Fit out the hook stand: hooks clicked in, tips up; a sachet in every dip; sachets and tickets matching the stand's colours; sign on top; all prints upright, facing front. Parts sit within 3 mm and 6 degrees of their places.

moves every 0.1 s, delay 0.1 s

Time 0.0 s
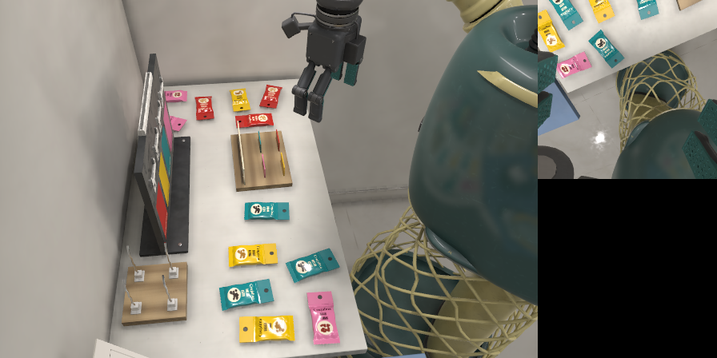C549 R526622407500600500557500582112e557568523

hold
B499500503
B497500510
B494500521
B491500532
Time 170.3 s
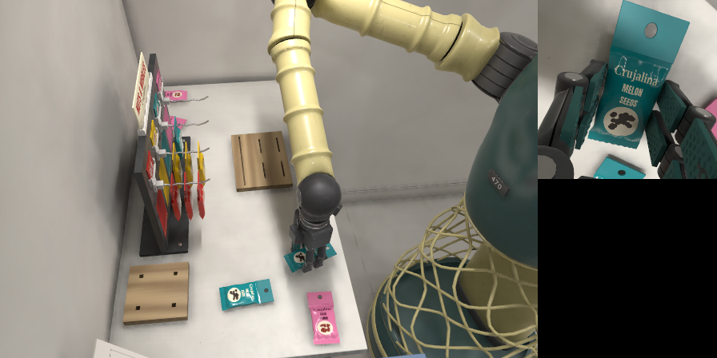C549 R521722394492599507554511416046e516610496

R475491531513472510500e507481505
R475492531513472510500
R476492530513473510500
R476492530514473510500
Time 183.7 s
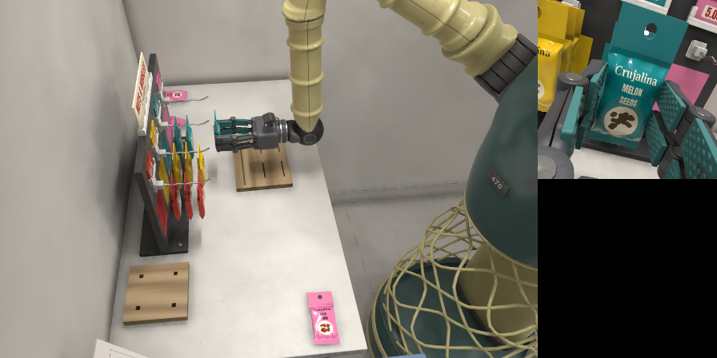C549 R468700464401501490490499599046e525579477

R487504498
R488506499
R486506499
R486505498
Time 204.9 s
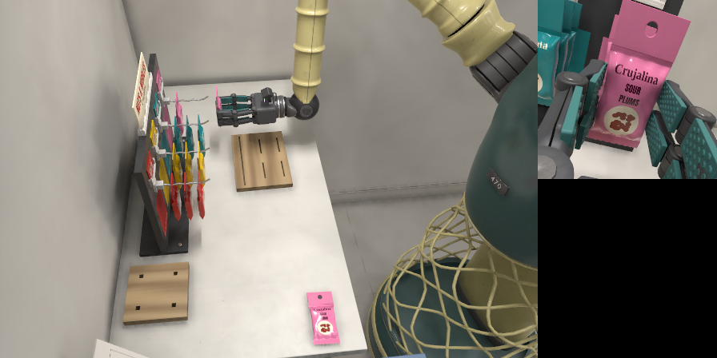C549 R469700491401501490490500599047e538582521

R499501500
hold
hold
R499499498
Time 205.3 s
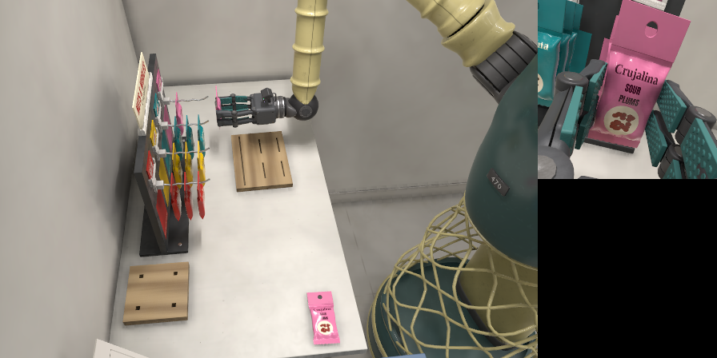C549 R468701491401501489489500599047e538583521

hold
R500499499
hold
hold
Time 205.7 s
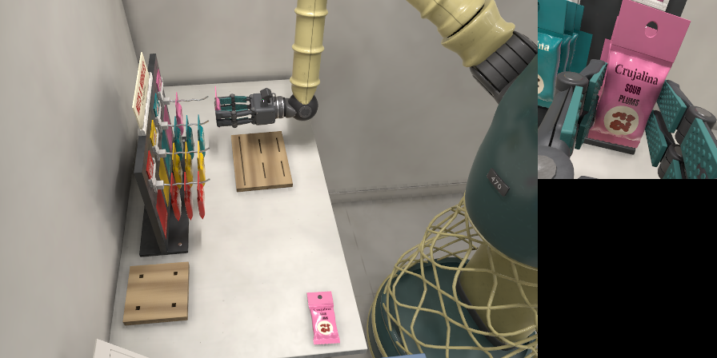C549 R468700490401501489489500599047e538582521

R496500497
R491500495
R488501496
R487501497
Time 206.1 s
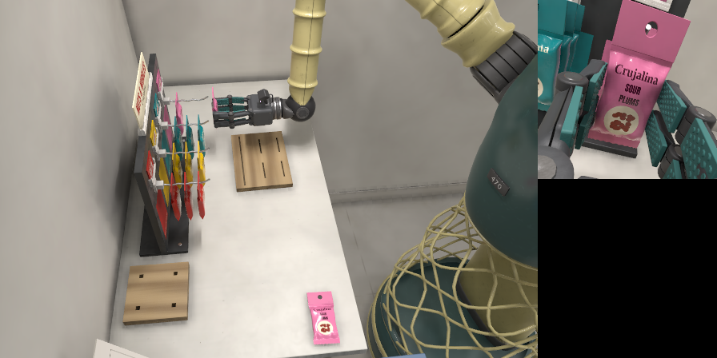C549 R464701489401501489489500599047e537583519

R487503498
R488505498
R486506498
R484504498
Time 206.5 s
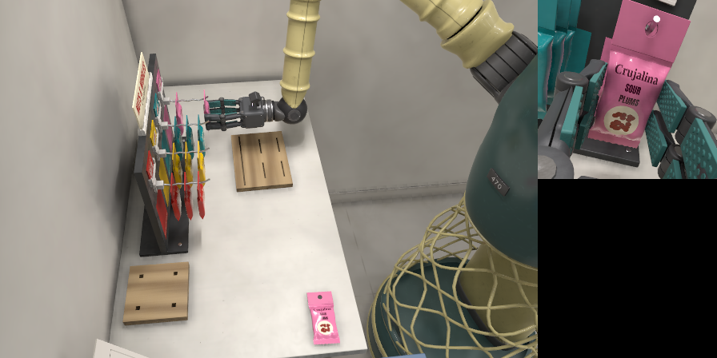C549 R459703488401501489489500599047e534586518

R484500498
R485497498
R484499498
R485503498
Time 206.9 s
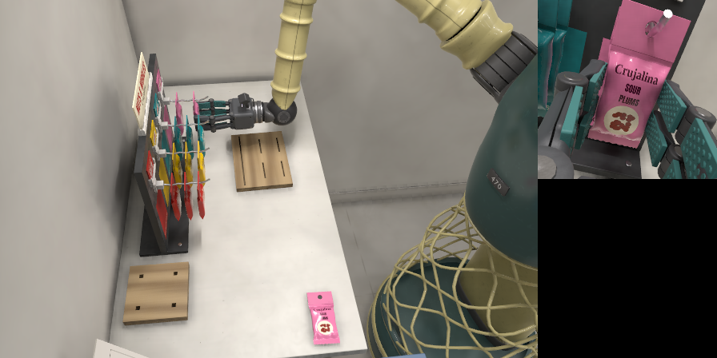C549 R450703487401501489489500599047e533587516

R491504499
R497502499
R501501500
hold
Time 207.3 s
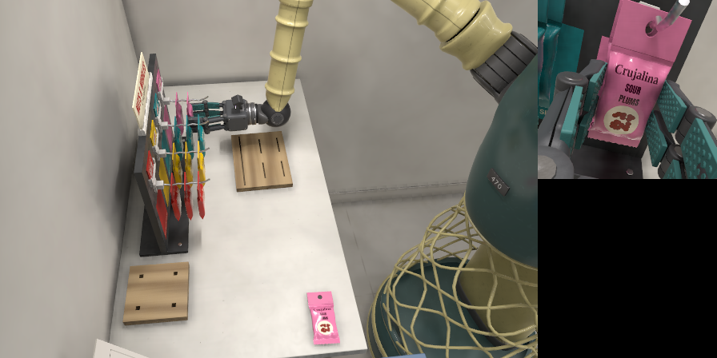C549 R449704487401501489489500599047e532588515

hold
R500500500
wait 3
R500500499500500500523
hold
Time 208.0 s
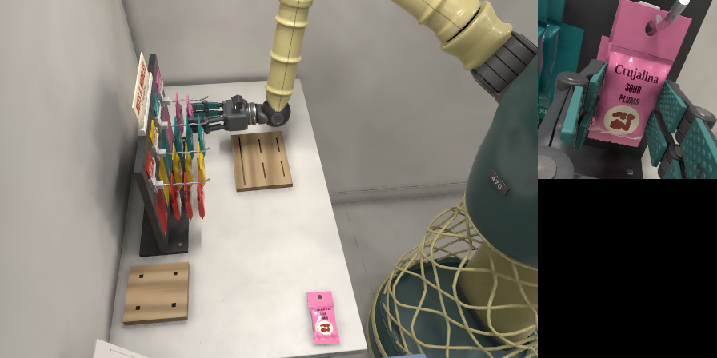C549 R449704487401501489489500599047e532588515

hold
hold
R507499500
R522500502
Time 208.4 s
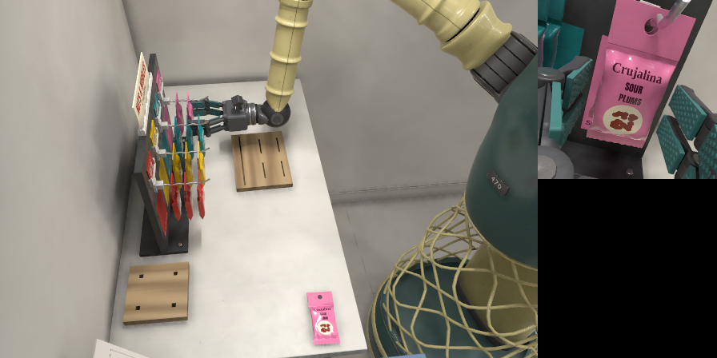C549 R449704487401501489489500599070e532588515

R535501496498501497504
R541503478493504490500
R539505460489506484500
R533507447487507480500
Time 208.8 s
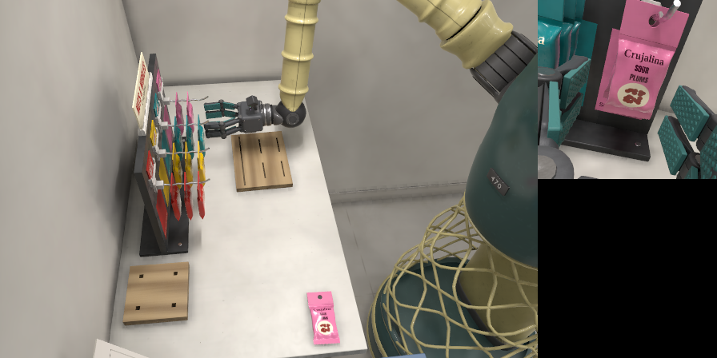C549 R464706482401511493494508599074e535583516

R529508441486508478500
R527509439486508477500e501483480
R527509439485508476500
R528508439485509476500
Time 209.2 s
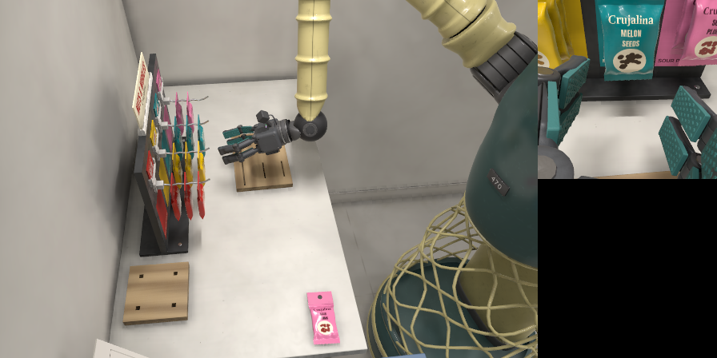C549 R478710453411545500515530594074e535576507

R529508439486511477500
R529507439486512478500e496490467
R530507440487513479500e496493468
R531507441487514480500
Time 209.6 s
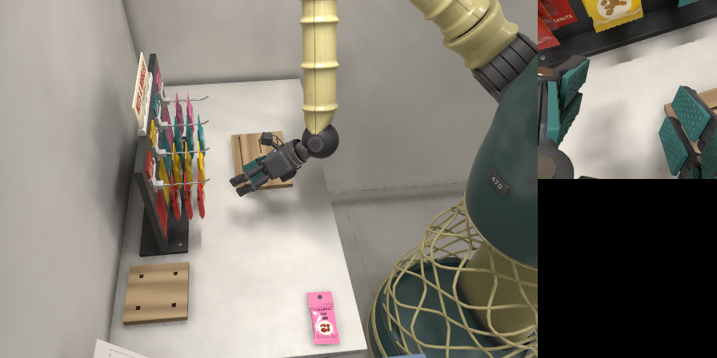C549 R491713428430571503543539581074e533572492

R532507441488516480500
R533506440489517480500
R534507442490518481500e492505464
R534506443491520482500e489511468
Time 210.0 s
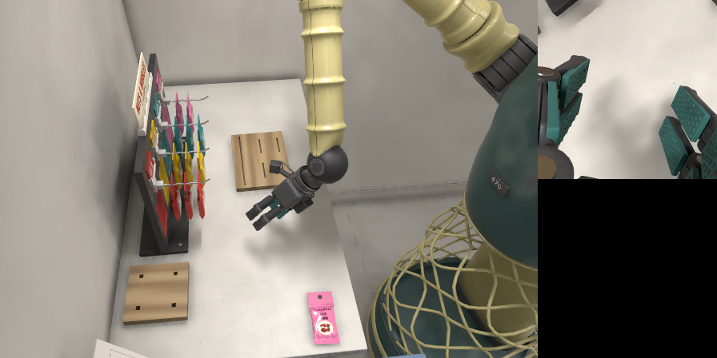C549 R506717402454588505572534560074e530571475

R534506443492521482500
R535506442492522481500
R535506443492522482500
R533505445492521483500
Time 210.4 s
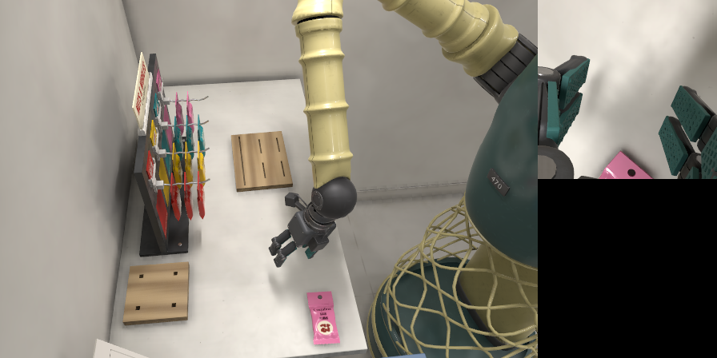C549 R519719381477597506592520533074e525579461

R530505451493518484500
R523504462495514488500
R514502476497509492500
R506500489498505496500
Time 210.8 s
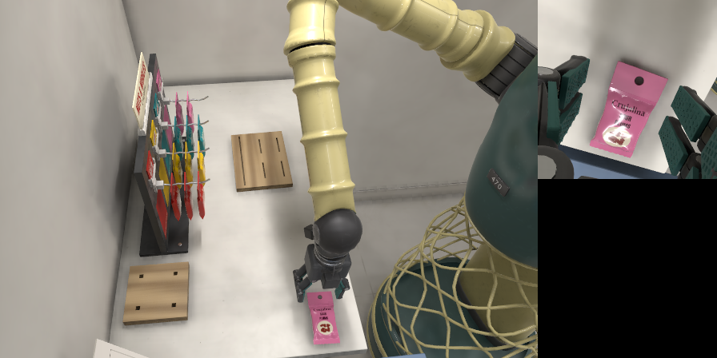C549 R531721362498600502600502509074e521587454

hold
hold
hold
hold
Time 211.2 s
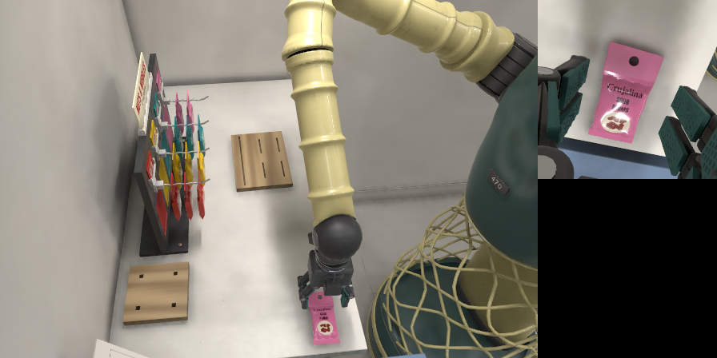C549 R532721361500600500600500506074e520588454

R501500500
hold
hold
R502511490500499500500
R503522481
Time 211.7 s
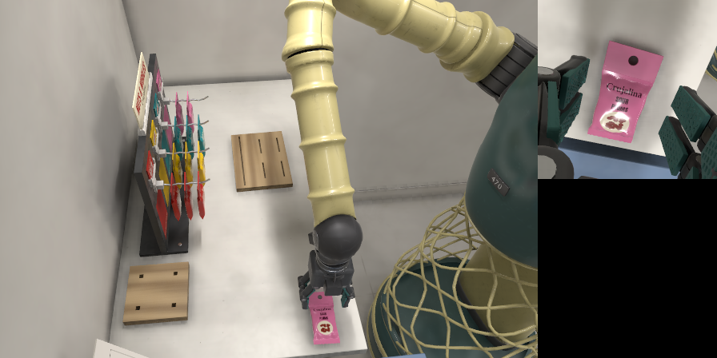C549 R532722359500600500600500506074e520589452

R502528485500499500500
R500526494499499500471
R500515501
hold
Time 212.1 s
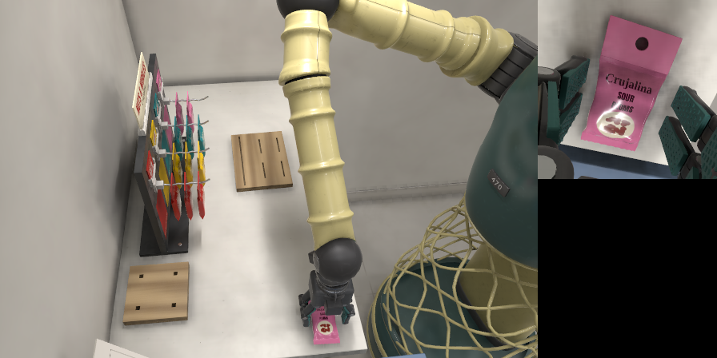C549 R533733356501600500600499507062e518596445

hold
hold
hold
hold
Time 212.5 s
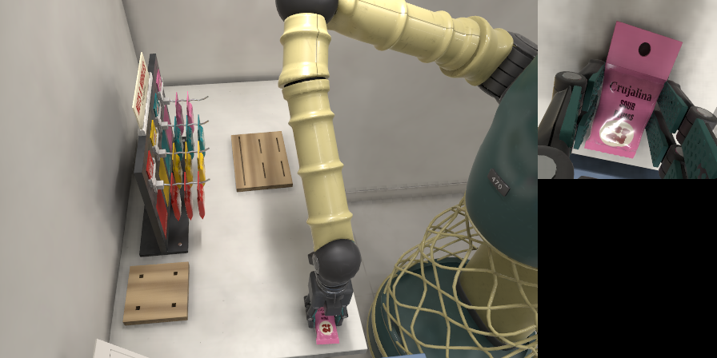C549 R533732356500600499600500507046e518596446

hold
hold
R500486501501500500500
R498472507502499501500
R491471526507495503500
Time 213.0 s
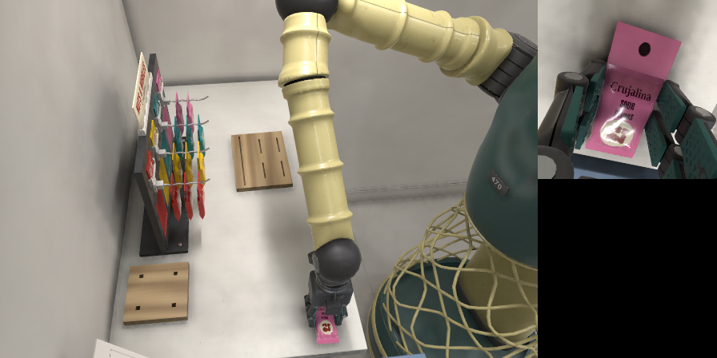C549 R532728356500600500600500508046e519592448

R484477545512491504500
R479483554515489505500
R479485557516489505500
R479485558516489505500
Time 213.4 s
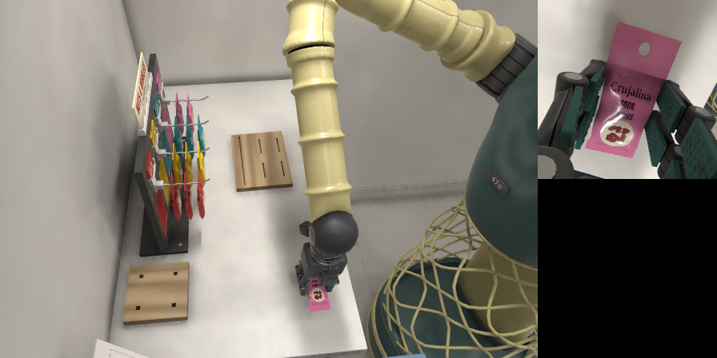C549 R524718379491598519597504523046e523582457

R479485558516488506500
R478486558516488506500
R478486557516488507500
R477487556516487508500
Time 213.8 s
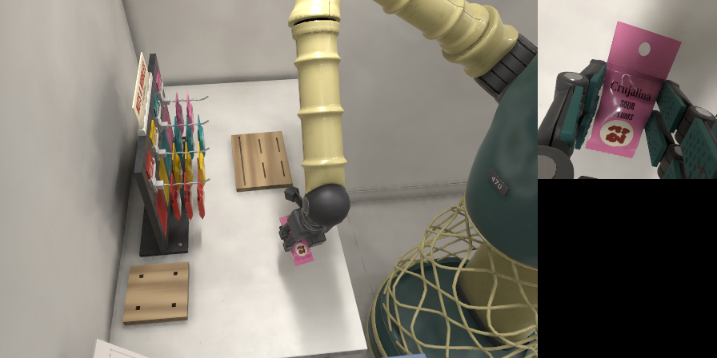C549 R516713401480591535592505539046e529573465

R476487557516486510500
R475487557515485511500
R474487556514484513500
R473488556514483514500
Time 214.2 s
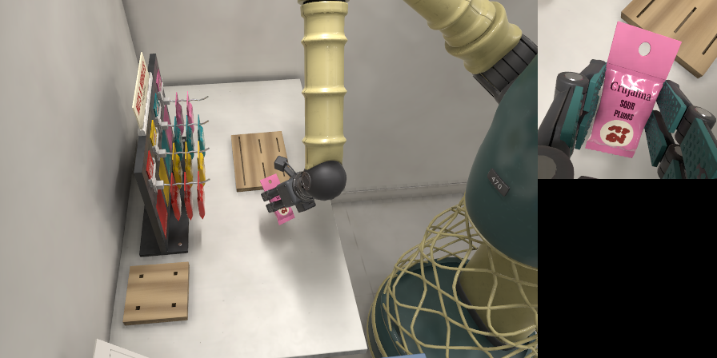C549 R503707429454575547578508562046e535564469

R473489555513482515500
R472489554512480517500
R471490553512479518500
R472491549510479518500e497507519
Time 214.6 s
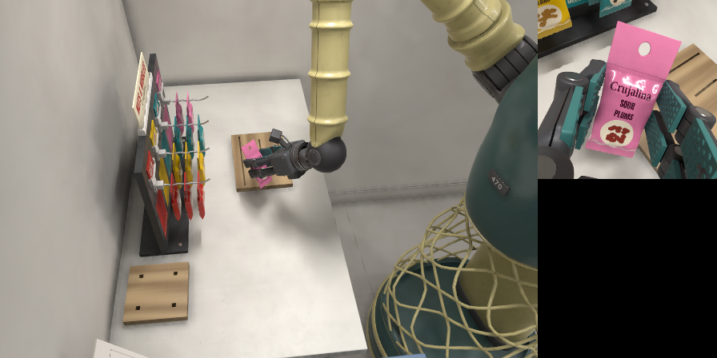C549 R491702453426553541554511583046e538560474

R474493544509479518500
R475494544508479518500e491513514
R475493543508479518500e490516513
R475493542509478518500
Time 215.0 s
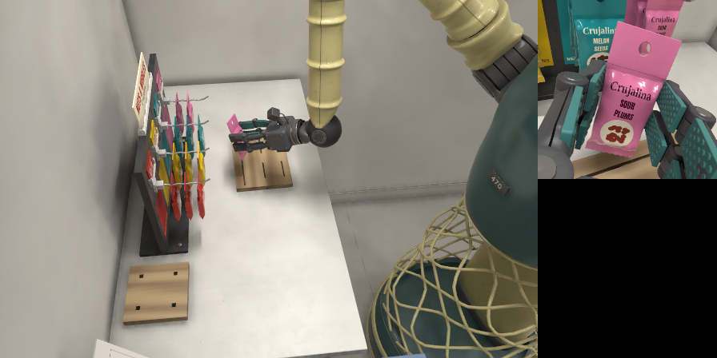C549 R479699472405527519522510597046e536565483

R475494544508478518500
R478495539507481516500
R485497529505485512500
R492497516503491508500
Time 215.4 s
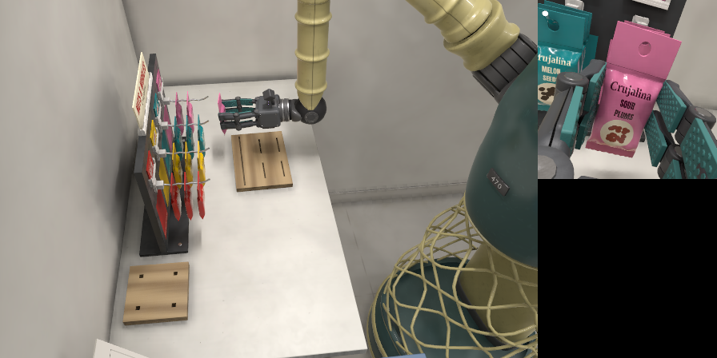C549 R469697488400504493493502600046e531574491

R498498506
R500499501
hold
hold
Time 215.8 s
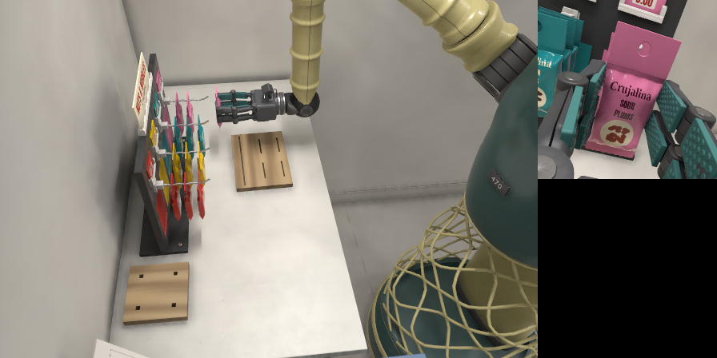C549 R469696490401501490490501599046e530576492

R497500499
R492501498
R488501498
R487501498
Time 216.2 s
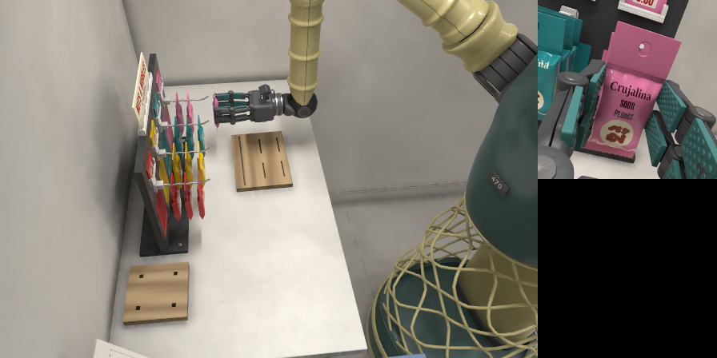C549 R466697489400501490490501600046e530576491

R488503498
R488505499
R486505499
R485505498
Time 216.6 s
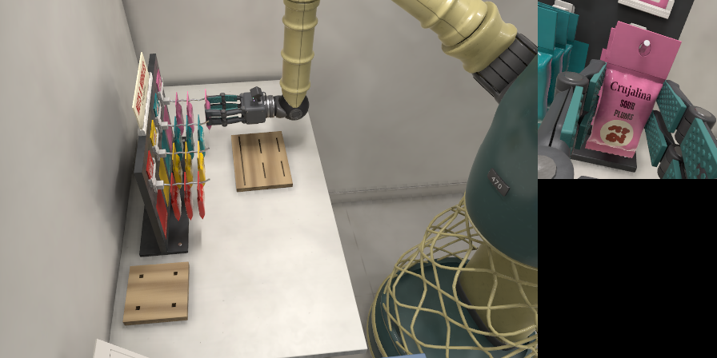C549 R460699489400501490490501600046e528579491

R489504498
R496503499
hold
R501501500
